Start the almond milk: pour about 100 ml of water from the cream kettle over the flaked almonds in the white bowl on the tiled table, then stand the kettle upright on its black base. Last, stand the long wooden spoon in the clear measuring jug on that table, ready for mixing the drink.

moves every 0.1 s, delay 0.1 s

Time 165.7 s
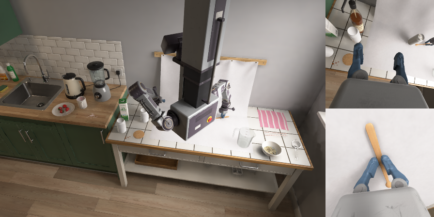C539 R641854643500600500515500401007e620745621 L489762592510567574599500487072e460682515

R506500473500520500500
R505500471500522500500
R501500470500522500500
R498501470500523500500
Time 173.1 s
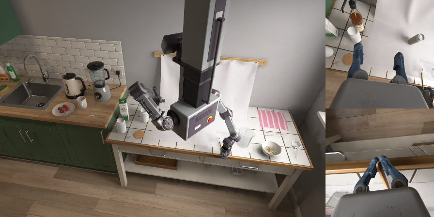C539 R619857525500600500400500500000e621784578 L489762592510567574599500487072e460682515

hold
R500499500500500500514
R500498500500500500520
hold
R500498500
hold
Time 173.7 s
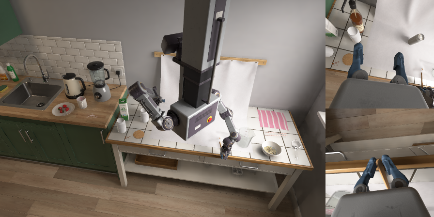C539 R619857525500600500400500500015e621784578 L489762592510567574599500487072e460682515

R500499500
hold
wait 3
R500494500
R501488503e507495502
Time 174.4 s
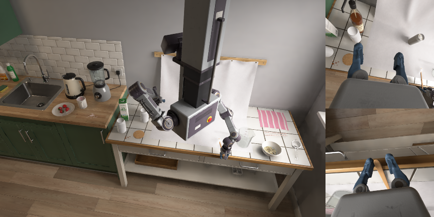C539 R619856525500600500400500500026e621784578 L489762592510567574599500487072e460682515

R502485510500499500500e512489508
R503486520500498500482e516484516
R503491528500497501500e513483525
R503496532500497501500e509483529
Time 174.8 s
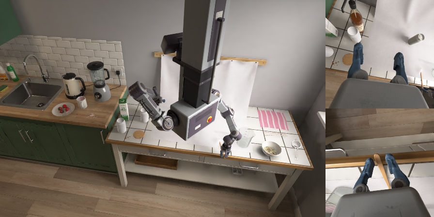C539 R619852528501600500400501499026e625780582 L489762592510567574599500487072e460682515

R503501528
R502504521
R501506512
R500507506
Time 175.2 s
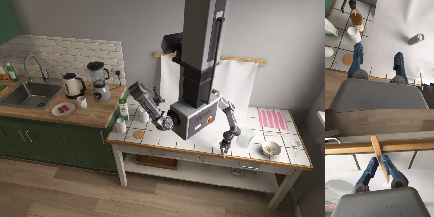C539 R620852537500600500400500496006e626777590 L489762592510567574599500487072e460682515

R500506502
R500505500
hold
hold
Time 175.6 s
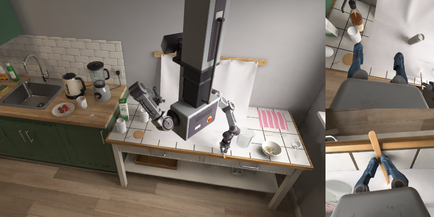C539 R620854538500600500400500497006e626777590 L489762592510567574599500487072e460682515

hold
hold
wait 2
R500500498
R500501496
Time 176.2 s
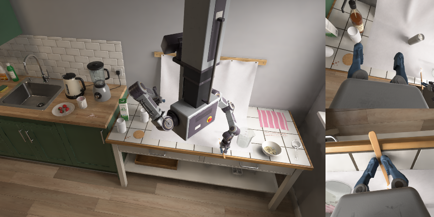C539 R620854538500600500400500497006e626777590 L489762592510567574599500487072e460682515

R500501492
R500501489
R501500486
R501500485
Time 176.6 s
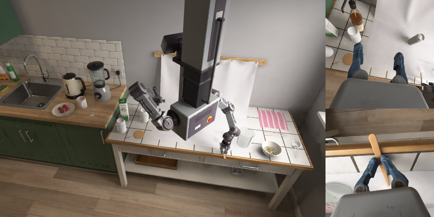C539 R620854535500600500400500497006e625778587 L489762592510567574599500487072e460682515

R501500487
hold
hold
hold
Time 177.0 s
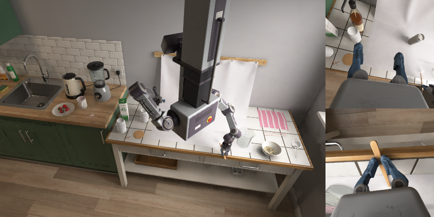C539 R621854532500600500400500497006e625780584 L489762592510567574599500487072e460682515

hold
R500496496500500500519
R500493492
R500494484500499500500e504502483
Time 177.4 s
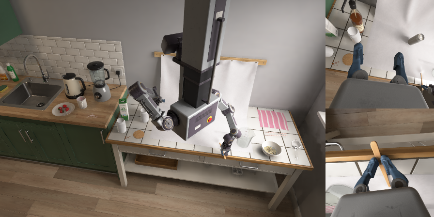C539 R620853531500600500400500497008e625780583 L489762592510567574599500487072e460682515

R501497479e505501477
R501503481e504502479
R501506486e501502484
R500510493
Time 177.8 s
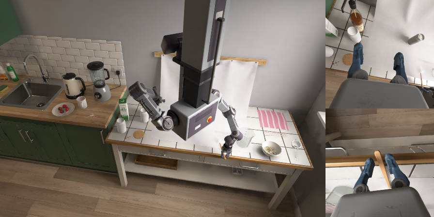C539 R621853525500600500400500496025e627780577 L489762592510567574599500487072e460682515

R500510497
R500508499
R500505500
hold
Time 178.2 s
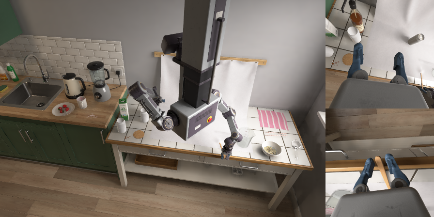C539 R621856524500600500400500496025e626781576 L489762592510567574599500487072e460682515

hold
hold
R500500500500500499484
hold
hold
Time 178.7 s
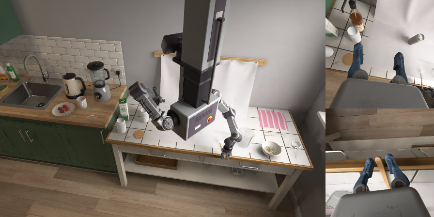C539 R621856524500600500400500496025e626781577 L489762592510567574599500487072e460682515

hold
hold
hold
hold
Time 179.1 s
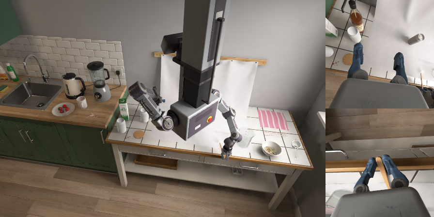C539 R621856524500600500400500496012e626781577 L489762592510567574599500487072e460682515

R500500500500500500496
hold
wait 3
R500488498499500501500
R501476497498500501500e510491499
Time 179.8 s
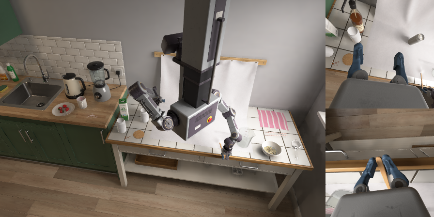C539 R621856524500600500400500496012e626781577 L489762592510567574599500487072e460682515

R501460496497501501500e521481498
R502450496496502501500e529472497
R503443497494502502500e532465501
R504440500493503502500e532459506
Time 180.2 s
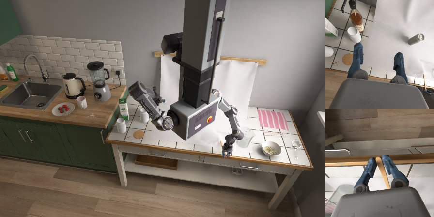C539 R621846523500600496400500496012e631777577 L489762592510567574599500487072e460682515

R506437503491504503500e529455516
R507433505489505503500
R509430507487505504500
R510429508485506504500
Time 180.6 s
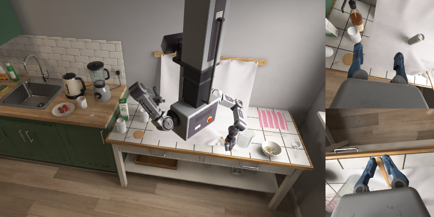C539 R623824523497599484400497501012e641760583 L489762592510567574599500487072e460682515

R512429510483506504500
R514430511482507504500
R518433513480508505500
R521438514478509505500e466398558
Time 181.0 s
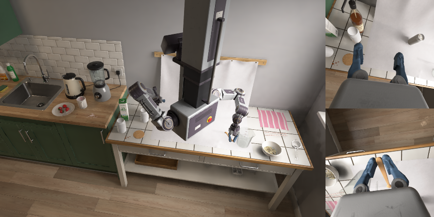C539 R627801526492594467400494507012e641739600 L489762592510567574599500487072e460682515

R525444515477510505500
R529450516475509505500
R533458518474509505500
R535465520474508504500
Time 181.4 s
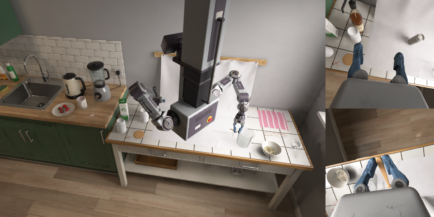C539 R634785531482583448402491519012e628713614 L489762592510567574599500487072e460682515

R536471521475508504500
R537475522475508504500
R537478523476508504500
R537480524476508504500
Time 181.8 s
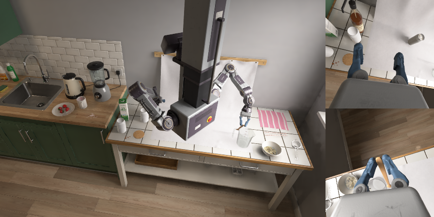C539 R645775537473565429405493530012e622709617 L489762592510567574599500487072e460682515

R536481524477508503500
R534482522478507503500
R528485518482506503500
R521489514486505503500
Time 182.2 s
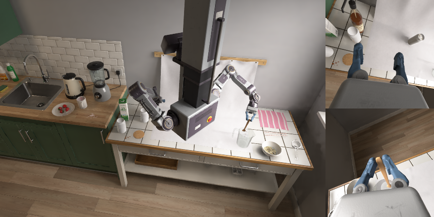C539 R655770544465548419407497538012e624713617 L489762592510567574599500487072e460682515

R513494508491503502500
R507497504
hold
hold
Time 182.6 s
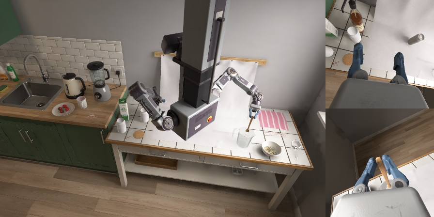C539 R661767547461536415409499542012e626717617 L489762592510567574599500487072e460682515

hold
R500511500502500498500
R499523500505500497500
R498539500508500496500
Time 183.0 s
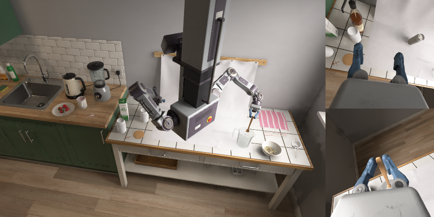C539 R661769547461538416409500542012e627718616 L489762592510567574599500487072e460682515

R497549500511500495500
R497555500512500495500
R497557501512500495500e514515489
R498555500510500496500
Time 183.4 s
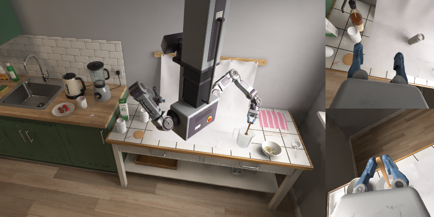C539 R660783547463547420409500542012e630719613 L489762592510567574599500487072e460682515

R498552499507500496500
R498548499
R498543498
R499534499
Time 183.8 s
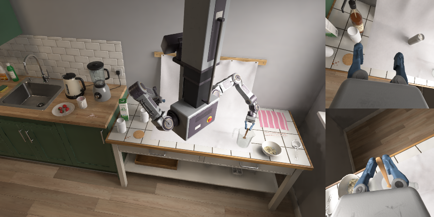C539 R659801547464554424409500542012e635728609 L489762592510567574599500487072e460682515

R499525499
R500519500
R500515500501500500500
R500510500
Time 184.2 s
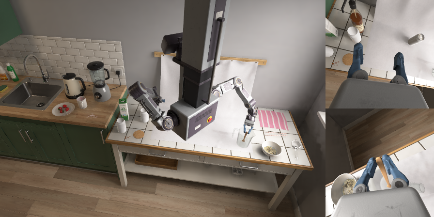C539 R659808547465554424409500542012e636732608 L489762592510567574599500487072e460682515

hold
hold
hold
hold
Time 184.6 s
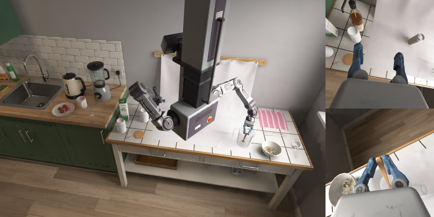C539 R659810547465555424409500542012e637733607 L489762592510567574599500487072e460682515

hold
R500501500500500500528
hold
hold
hold
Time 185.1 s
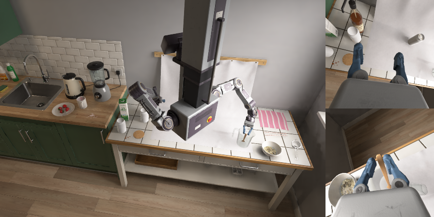C539 R659810547465555424409500542021e637734607 L489762592510567574599500487072e460682515

hold
hold
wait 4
R502497504
R505491512
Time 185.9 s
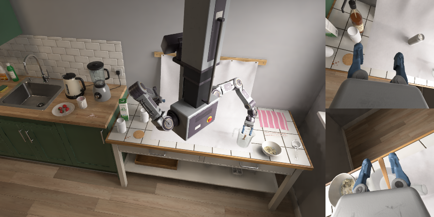C539 R659810547465555424409500542040e637734607 L489762592510567574599500487072e460682515

R509484520
R512479527
R514473530
R514466531
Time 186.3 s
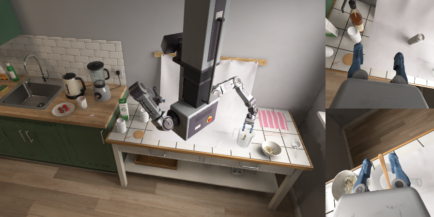C539 R662805553465555424409500542040e636729609 L489762592510567574599500487072e460682515

R514460531
R514456530
R513458527
R510465521
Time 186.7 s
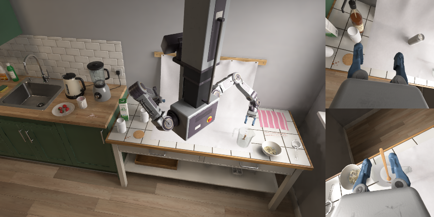C539 R667793563465555424409500542040e633721611 L489762592510567574599500487072e460682515

R507475515
hold
hold
hold
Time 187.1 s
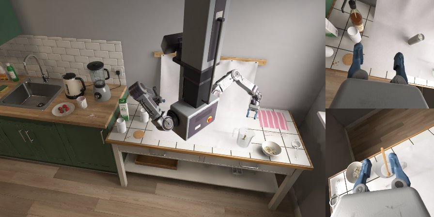C539 R669785567465555424409500542040e632718611 L489762592510567574599500487072e460682515

hold
hold
hold
hold
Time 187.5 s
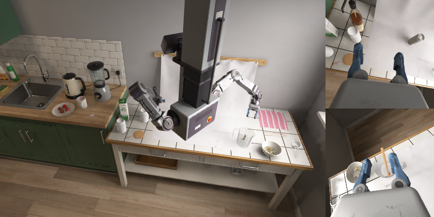C539 R669785567465555424409500542040e632718611 L489762592510567574599500487072e460682515

hold
hold
hold
hold
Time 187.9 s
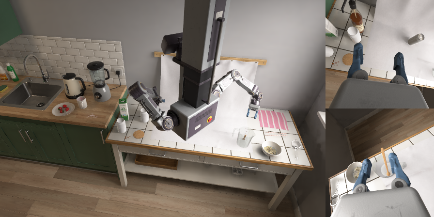C539 R669785567465555424409500542040e632718611 L489762592510567574599500487072e460682515

done
